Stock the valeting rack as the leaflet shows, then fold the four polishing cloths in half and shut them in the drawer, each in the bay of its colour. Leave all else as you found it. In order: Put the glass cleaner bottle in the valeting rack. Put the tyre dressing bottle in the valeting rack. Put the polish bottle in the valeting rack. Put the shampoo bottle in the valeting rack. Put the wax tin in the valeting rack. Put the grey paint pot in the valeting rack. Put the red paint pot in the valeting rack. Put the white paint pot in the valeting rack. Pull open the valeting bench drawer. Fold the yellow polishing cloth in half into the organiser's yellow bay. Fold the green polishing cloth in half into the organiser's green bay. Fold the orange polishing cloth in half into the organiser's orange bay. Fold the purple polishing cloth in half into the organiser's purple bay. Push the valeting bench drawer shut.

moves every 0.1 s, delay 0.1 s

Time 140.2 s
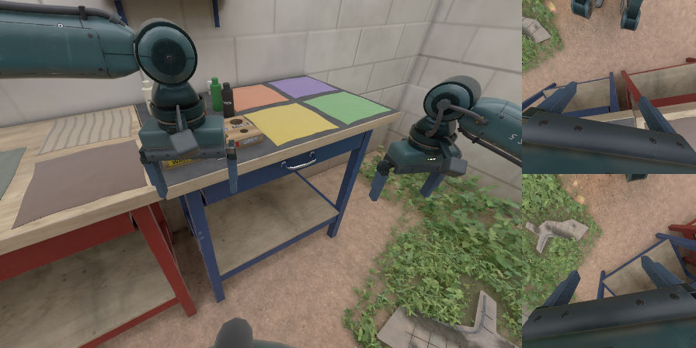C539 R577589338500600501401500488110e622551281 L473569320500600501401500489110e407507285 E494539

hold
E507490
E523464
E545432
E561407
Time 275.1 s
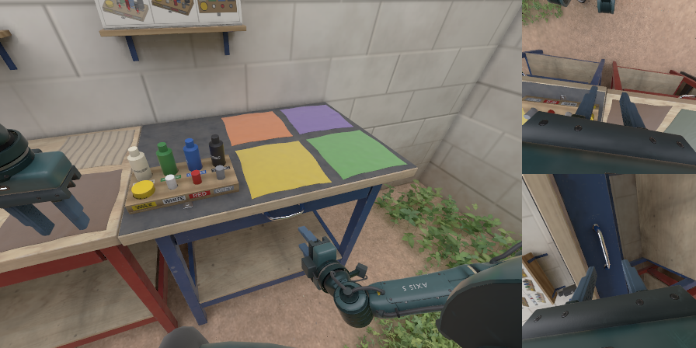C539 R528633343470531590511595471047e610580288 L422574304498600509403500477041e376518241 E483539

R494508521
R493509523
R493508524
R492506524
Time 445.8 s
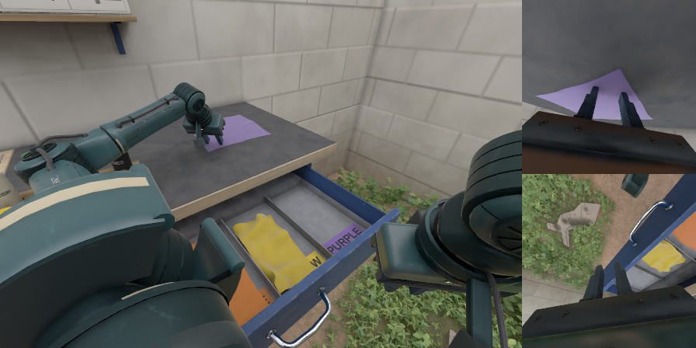C535 R548574290512595529401507516019e600539231 L460585420509581558401500515037e414554327 E554534

Le498486500
Le498485500
Le498486499
Le499487500
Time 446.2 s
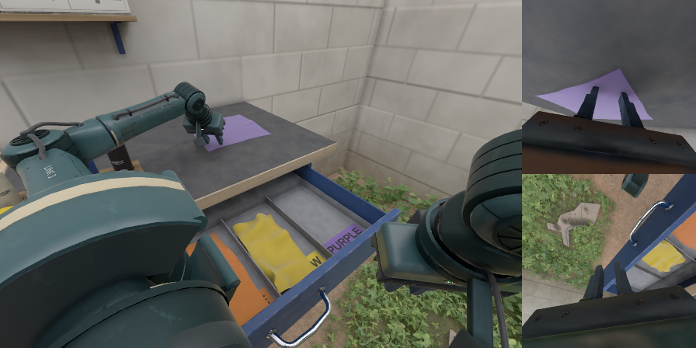C535 R548574290512595529401507516019e600539231 L460585420509581558401500515037e413547327 E554534

Re499498500 Le500486500
Le500485499
Le500487499
Le501486500
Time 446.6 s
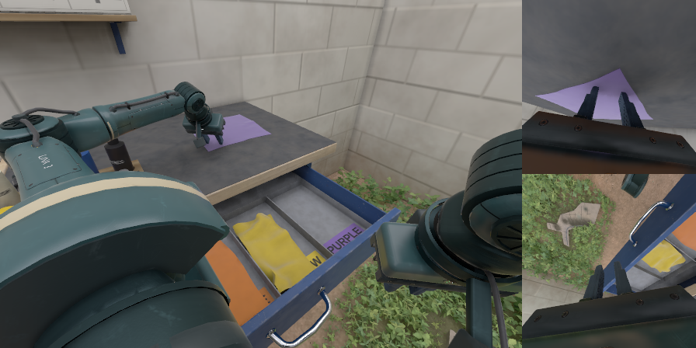C535 R547574290512595529401507515019e600538231 L460585420509581558401500515037e413541327 E554534

Le501484499
Le502484500
Le503485501
Le503484500
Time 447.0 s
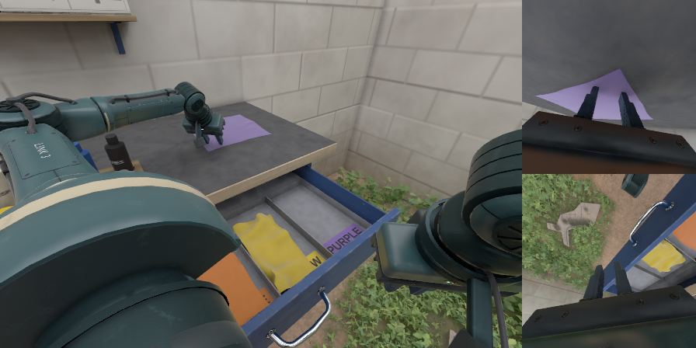C535 R548574290512595529401507516019e600538231 L460585420509581558401500515037e413535326 E554534

Le504485501
Le504484500
Le505484501
Le506483501
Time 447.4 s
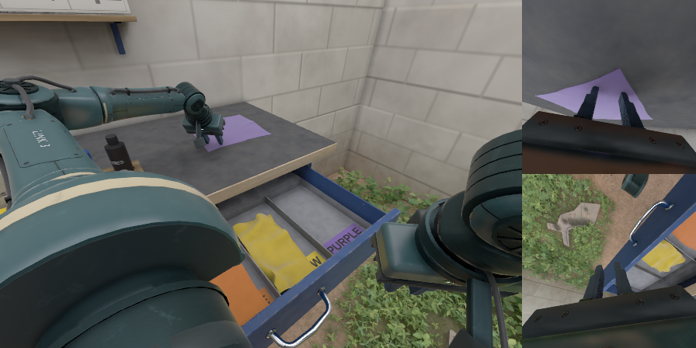C535 R548574290512595529401507516019e600538231 L460585420509581558401500515037e414529326 E554534

Le508480501
Le509480501
Le509481501
hold
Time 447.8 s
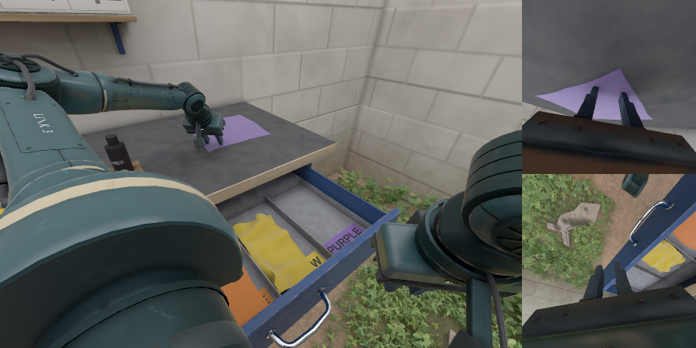C535 R547574290512595529401507516019e600538231 L460585420509581558401500515037e417521327 E554534

hold
hold
L498504495498500501500
L498504491497500501500
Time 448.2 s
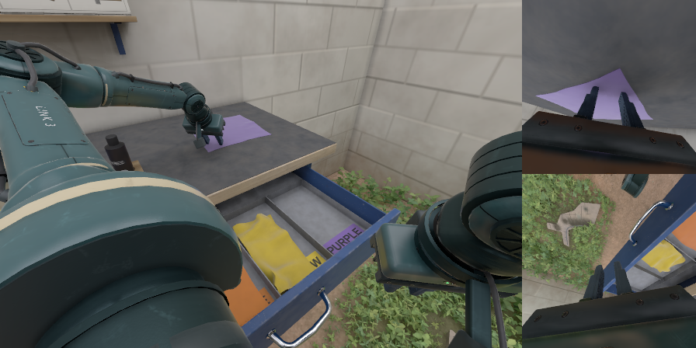C535 R547575290512595529401507515019e600538231 L460585420509581558401500515037e419518327 E554534

L498504487496500501500
L498504484
L498504483496500501500
L498504482496500501500
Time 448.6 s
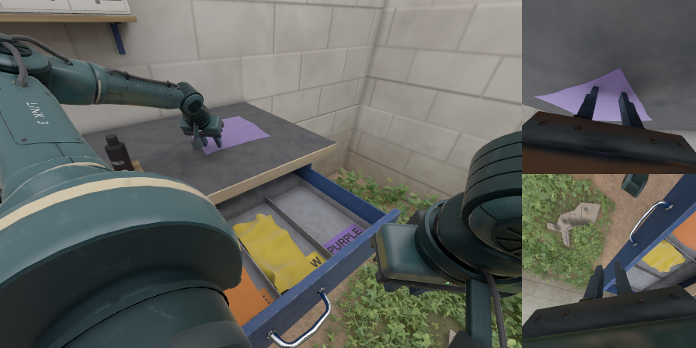C535 R548575290512595529401507516019e600538231 L459585415508583555401500515037e418516324 E554534

L498505482496500501500
L498505482496500501500
L498505483496500501500
L498505483496500501500
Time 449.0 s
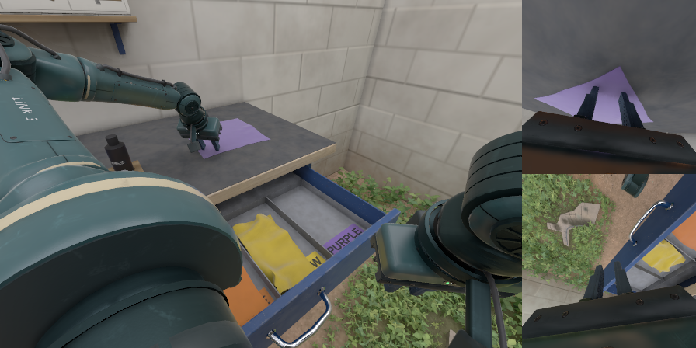C535 R548575290512595529401507516019e600538231 L458586409508585552401500515037e417513321 E554534

L498505483496500501500
L498505483495500501500
L498505483
L498505483496500501500
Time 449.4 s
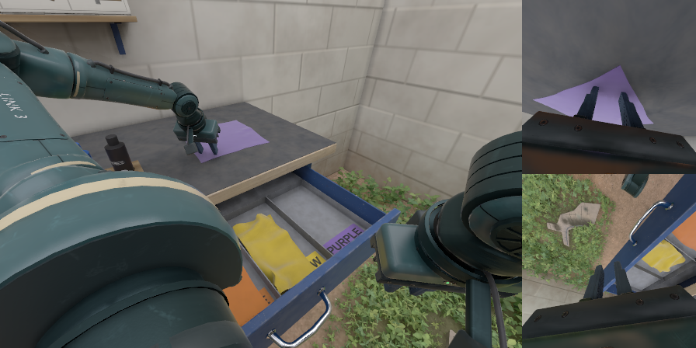C535 R548575290512595529401507516019e600538231 L458586403507587549401500515037e416510318 E554534

L497505483495500501500
L497504483495500501500
L497505482496500501500
L498505484496500501500
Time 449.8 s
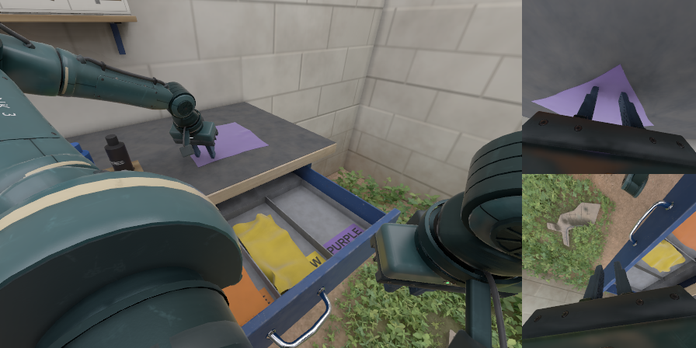C535 R548575290512595529401507516019e600538231 L457586397507589546401500515037e415508315 E554534

L498505489
L499505494
L499505496
hold
L499505496
L498505490497500500500
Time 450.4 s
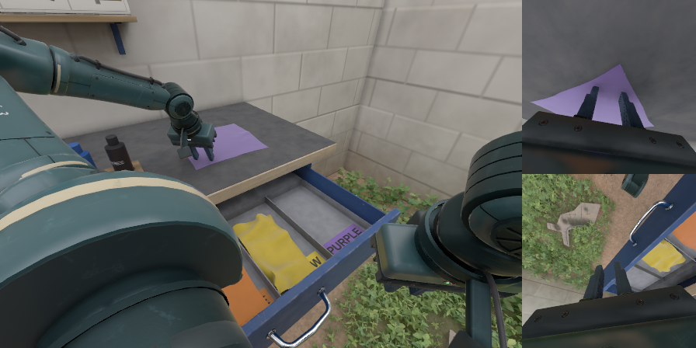C535 R548575290512595529401507516019e600538231 L457586394507589544401500515037e414507313 E554534

L497506484496500501500
L497506482496500501500
L498507483496500501500
L498507482495500501500
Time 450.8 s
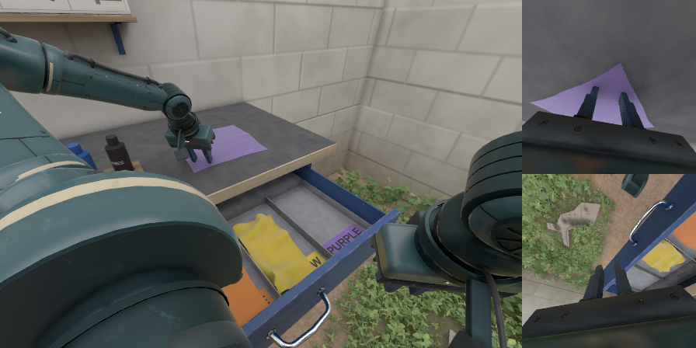C535 R548575290512595529401507516019e600538231 L456586390506590543401500515037e414505310 E554534

L497506481495500501500
L497506480495500501500e501494492
L497505481495500501500e501494492
L498505481495500501500
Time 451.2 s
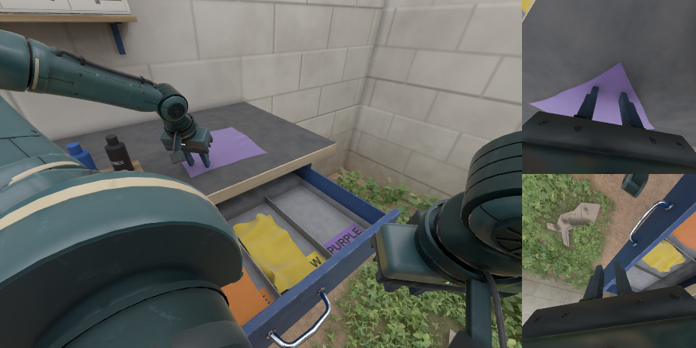C535 R548574290512595529401507516019e600538231 L455586384506592540401500515037e413503307 E554534

L498505481495500501500
L498505481495500501500
L498505481
L497505481496501501500
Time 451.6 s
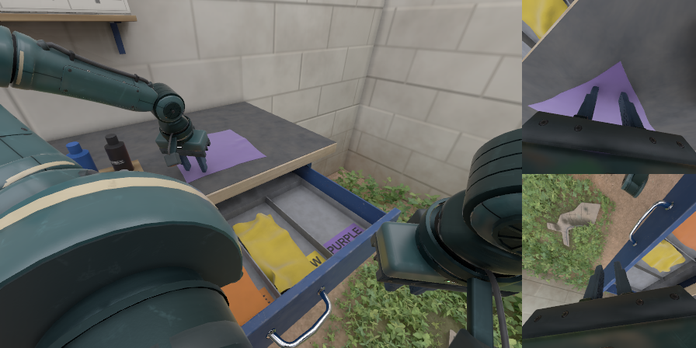C535 R548574290512595529401507516019e600538231 L455586377505593536401500515037e413501303 E554534

L497505481495501501500
L497506482495500501500
L498506483496500501500
L497506482495500501500
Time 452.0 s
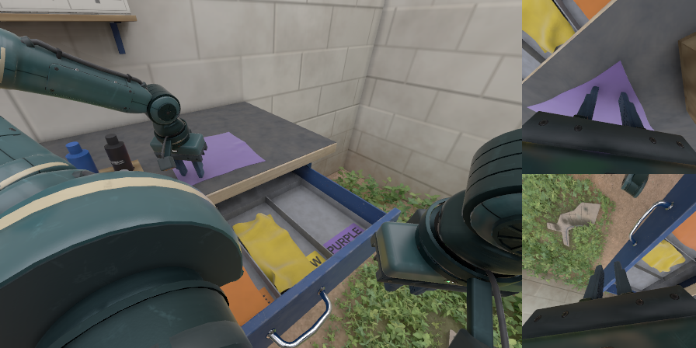C535 R548574290512595529401507516019e600538231 L454586371505594533401500515037e412499299 E554534

L496506482495500501500e494504493
L497506481495500501500e492507493
L498506481495500501500e493506493
L498505481495500501500e494506493
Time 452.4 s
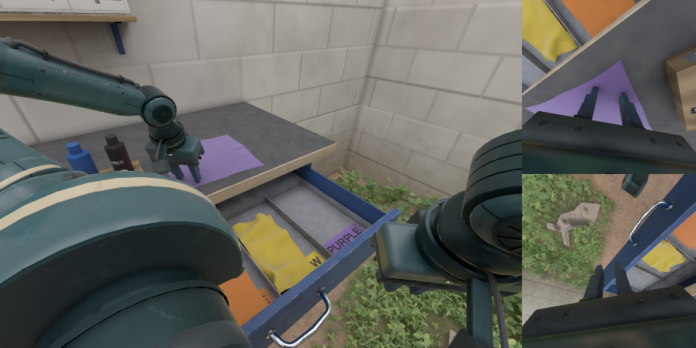C535 R547574290512595529401507515019e600538231 L453586365505596529401500515037e410500296 E554534

L498504481e494506492
L498504482496500501500e493506492
L498504483495500501500e493507493
L498504486e494507494
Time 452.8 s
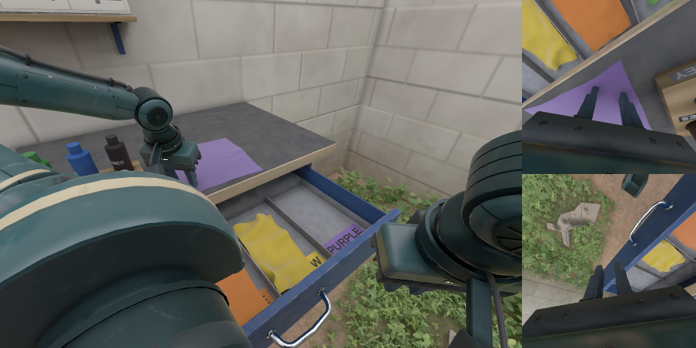C535 R548574290512595529401507516019e600538231 L452586359504597526401500515037e408503292 E554534

L499504489e495507496
Le497505499
hold
hold
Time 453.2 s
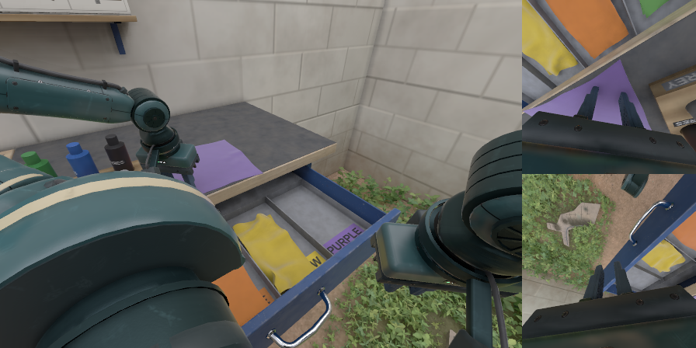C535 R548574290512595529401507516019e600538231 L452586356504597524401500515037e406505289 E554534

L500497497497500500500e496507501
L501491497496500501500e493513502
L503484500497500501500e492516503
L506481501497500501500e494516507
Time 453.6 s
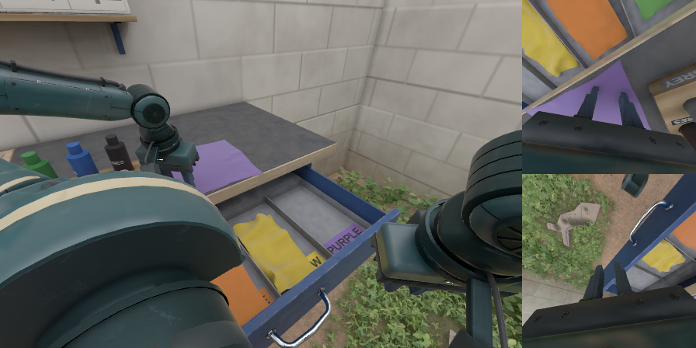C535 R548574290512595529401507516019e601538231 L452584355503598521401500515037e404508290 E554534

L510481501497500500500e496515512
L514482500496500500500e498513517
L516483500496500501500e502506519
L517484500496500501500e506501520
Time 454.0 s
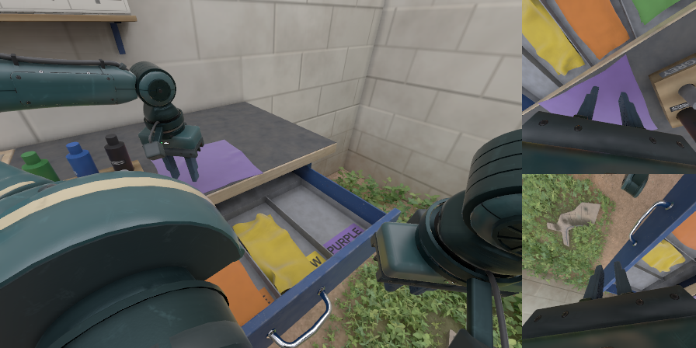C535 R548574290512595529401507516019e601538231 L456576355503599516401500515037e402514294 E554534

L514488500
L511493499498500500500
L506497498
hold
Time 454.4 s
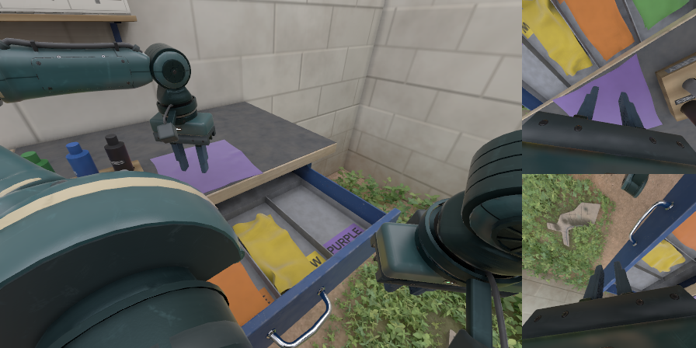C535 R548574290512595529401507516019e600538231 L462571355502599512401500515037e404514301 E554534

L500500500
hold
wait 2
B500500504
B500498514
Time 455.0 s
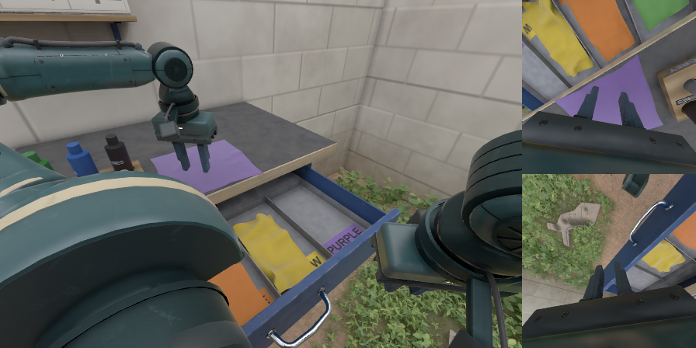C535 R548574290512595529401507516019e600538231 L463571355502599512401500515037e404514301 E554534

B499496529
B499494544
B499493557
B499492566
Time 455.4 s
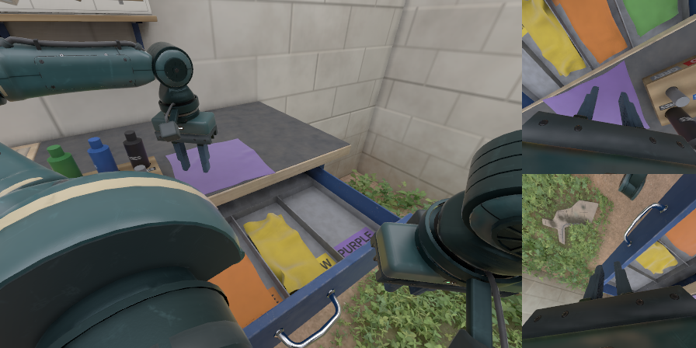C535 R548574290512595529401507516019e600538231 L463571355502599512401500515037e404514301 E554534

B498491570
B498491571
B498491570
B499492564
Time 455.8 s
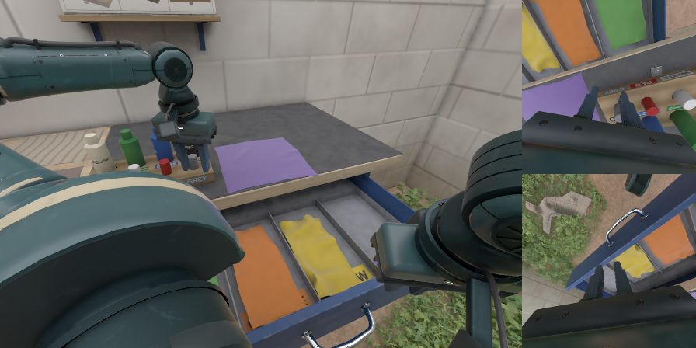C535 R548574290512595529401507516019e601538231 L463571355502599512401500515037e404514301 E554534

B499493554
B499495542
B499497528
B500499513
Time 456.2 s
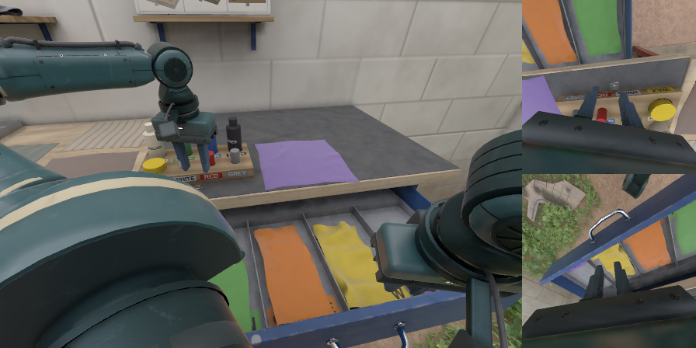C535 R548574290512595529401507516019e600538232 L463571355502599512401500515037e404514300 E554534

B501500510
B501501522
B501501540
B502502555
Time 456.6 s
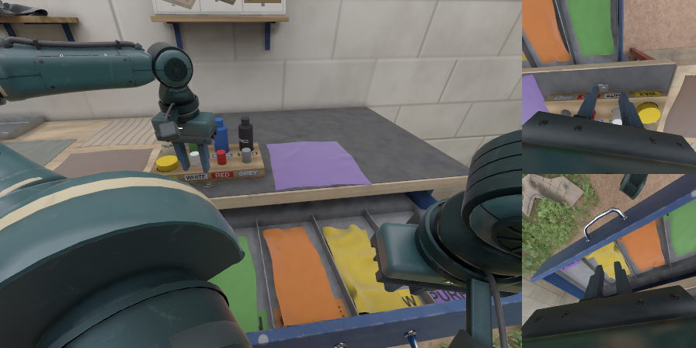C535 R547574290512595529401507516019e600538231 L463571355502599512401500515037e404514301 E554534

B502502563
B502502566
B502502563
B502502554
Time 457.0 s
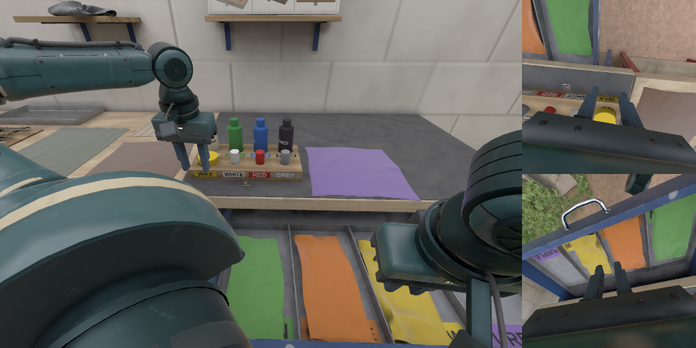C535 R548574290512595529401507515019e600538233 L463571355502599512401500515037e403514299 E554534

B502501540
B501500523
hold
hold
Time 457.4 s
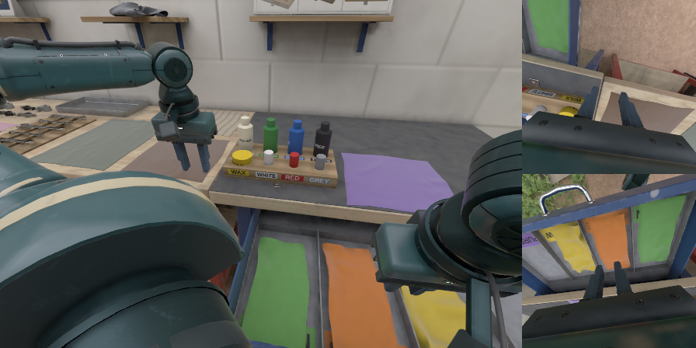C535 R548574290512595529401508516019e601538231 L463571355502599512401500515037e405514301 E554534

hold
hold
hold
E493502
E470506
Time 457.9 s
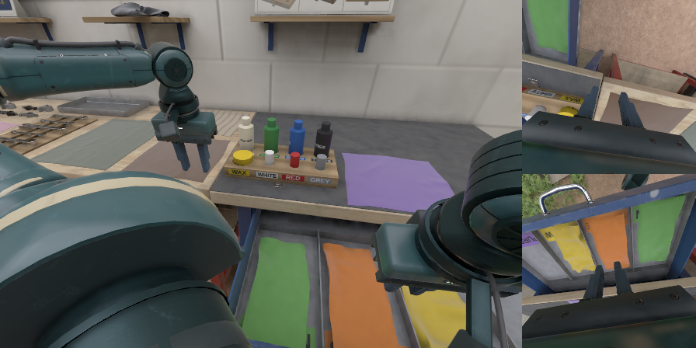C535 R548574290512595529401507515019e600538231 L463571355502599512401500515037e404514301 E554534

E438512
E407518
E391521
E394521
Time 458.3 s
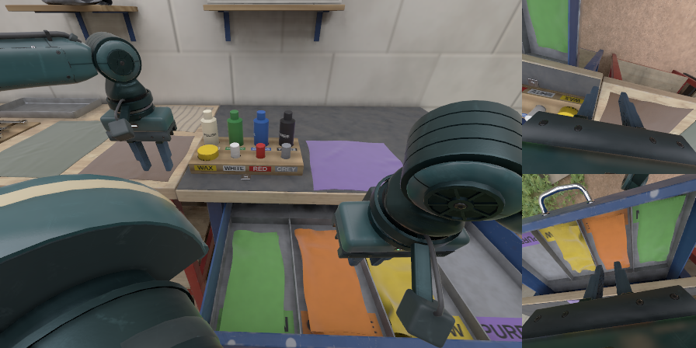C537 R534573298505595531400507495019e598537251 L437570345499599512400500494037e391513280 E543537

E417516
hold
hold
hold
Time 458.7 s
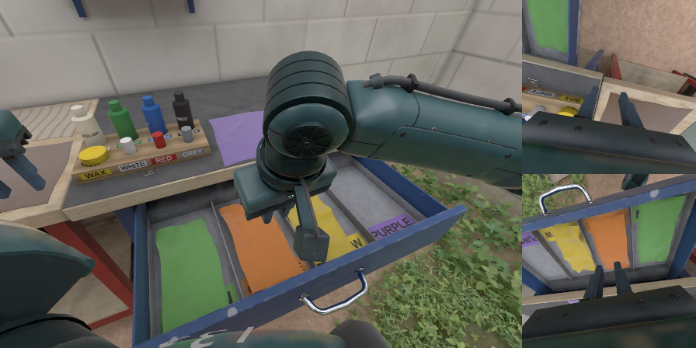C541 R504572306493595531410507458019e581536287 L398568312495599511410500457037e379512235 E520541

hold
hold
hold
hold
L510500504500500500516
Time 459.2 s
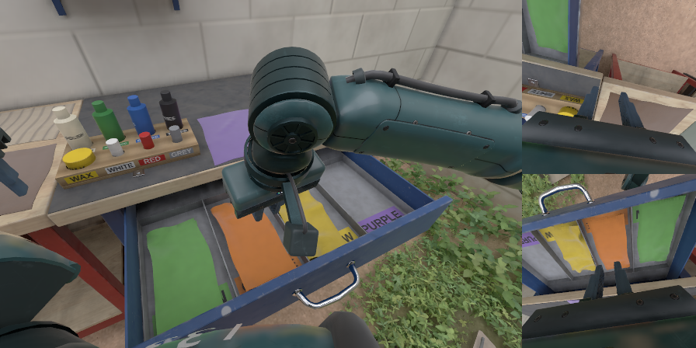C541 R502572306493595531411507455019e580535289 L396568310495599511411500455037e379512232 E519541

L521500509501500500500
L531500514501500501500
L536500518502500501500
L539500520
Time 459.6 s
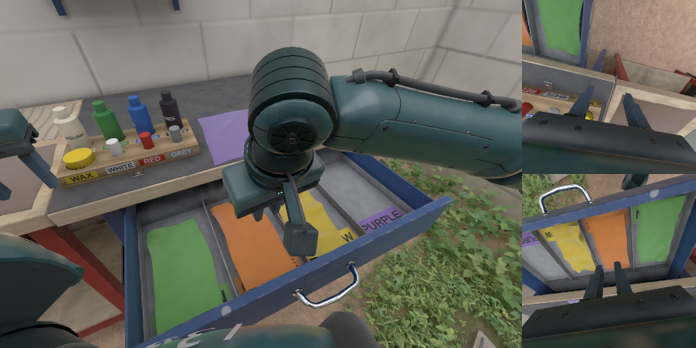C541 R502572306493595531411507455019e580535289 L405568314494599512411500455053e378511238 E519541

L539500519502501500500
L538499518502501501500
L537498517502501501500
L531499515
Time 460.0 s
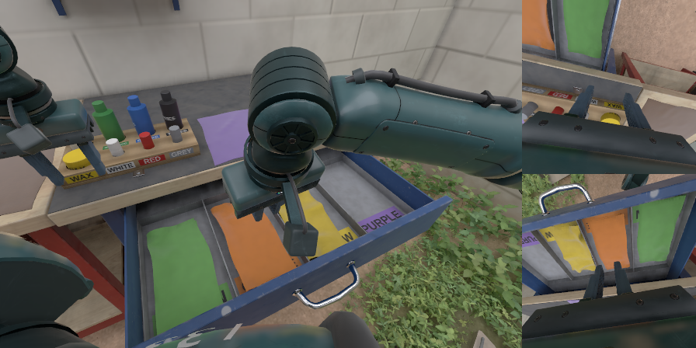C541 R502572306493595531411507455019e580535289 L422567322492599514410499456053e376515257 E519541

L524499514501500500500e504517537
L520499512502499500500e508498525
L524499513e516470517
L532498516502501500500e526451518
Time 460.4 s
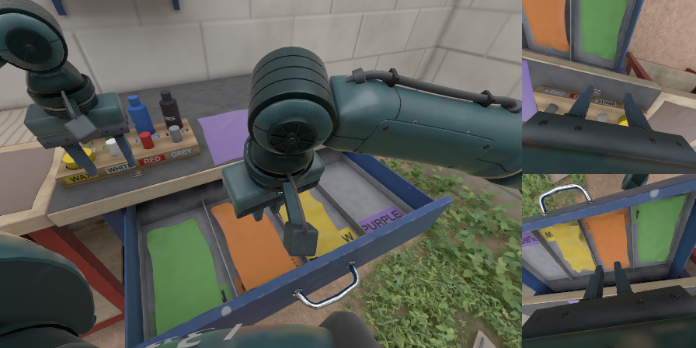C541 R502572306493595531411508455019e580536289 L432567328492598516411500455053e377521273 E519541

L538498518502501501500e533451523
L539498517502501500500e536460524
L538498517502501500500e536468523
L538498519502501500500
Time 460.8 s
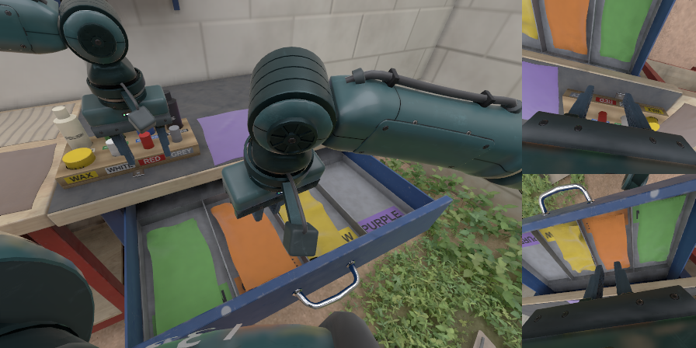C541 R502572306493595530411507455019e580535289 L448566335490598518410499456053e391501283 E519541

L538499519502501500500
L539499518502501500500e535489525
L538499519502500500500e531500528
L536499524502500500500e528507530
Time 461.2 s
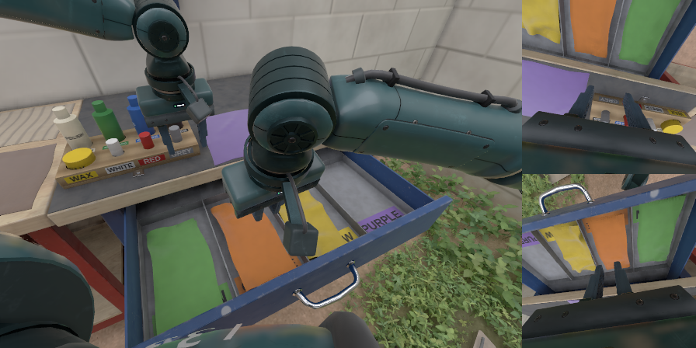C541 R502571306493595531411507455019e579535289 L464566343489597521410499456053e407492294 E519541

L527499521502500500500e521508524
L513500510e510504511
Le502501502
hold
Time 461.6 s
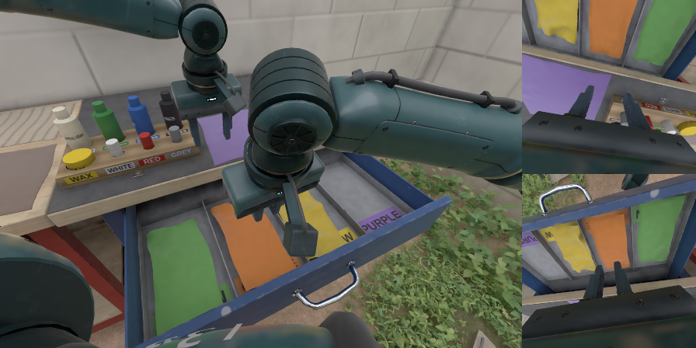C541 R502572306493595531411507455019e580535289 L473566350489597522410500456053e416495303 E519541

L500499501
hold
L500500500
hold
L497499500
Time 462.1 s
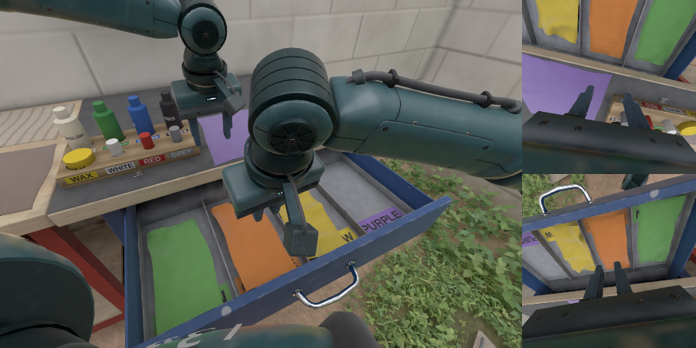C541 R502572306493595530411507455019e580536289 L473566350489597522410500456053e416495303 E519541

L493497501501499501500
L489495502502498501500
L485493502502497501500
L480492502502496501500e490496489
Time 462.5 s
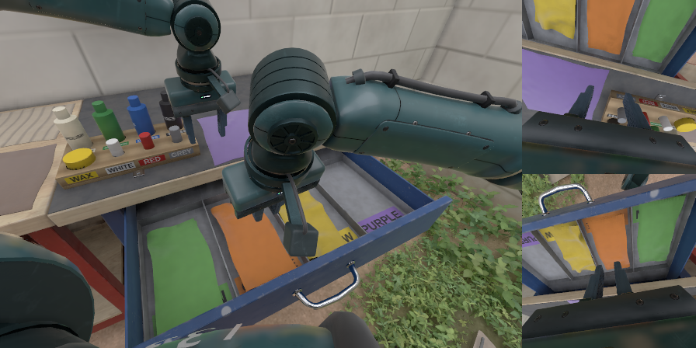C541 R502572306493595530411507455019e580536289 L470564351488596524411500454053e414494302 E519541

L476490503502494502500e489495486
L472489502503493502500e487496485
L469488501503493502500e483497483
L466488499503493501500e482498481
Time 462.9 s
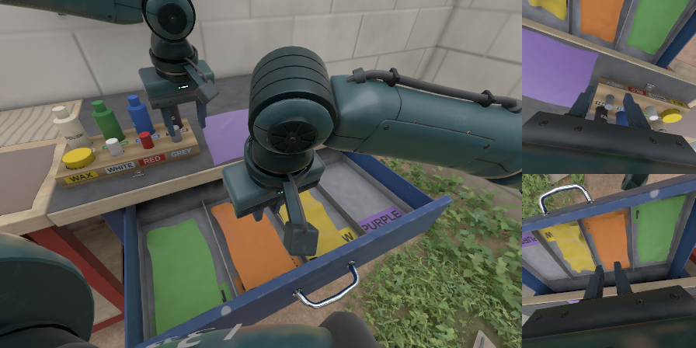C541 R502572306493595530411507455019e580536289 L459560351483595526415500447053e409493296 E519541

L464489497502492501500e480500479
L462489495502491501500e479503478
L462491493502491501500e478505477
L462493490501491500500e478507477
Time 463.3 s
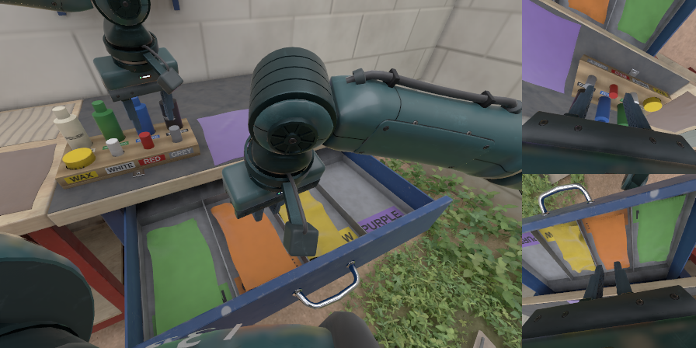C541 R502572306493595530411507455019e580535289 L443555350479594527422501437053e400493287 E519541

L463495488501491499500e477510476
L465498486500491498500e477513477
L468502485499492498500e478516478
L472505484499493497500e480519480
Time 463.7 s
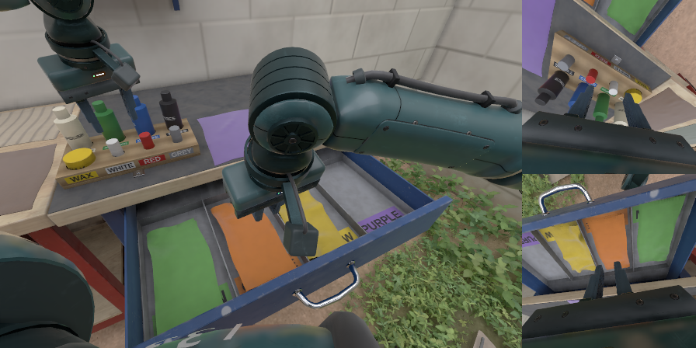C541 R502572306493595530411507455019e580536289 L428554344479594526431504427053e390498277 E519541

L477508484499494496500
L481510484498495496500
L486513484497496496500e484527489
L492514485497498496500e485529492
